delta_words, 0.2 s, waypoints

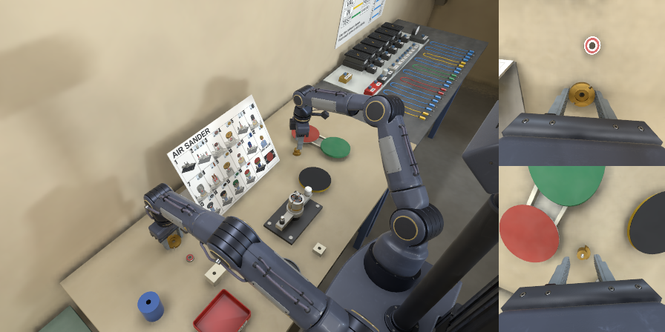R 197 907 1016, 0 100 0, 2 0 -100, 46. L -261 955 583, 0 100 0, -63 0 -78, 49. Base. Camera 969, -1 72 70, 100 1 0

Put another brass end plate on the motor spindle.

R right 1 tipaway 0 L right 6 up 41 away 1 tipaway 0 close 11 B500500500
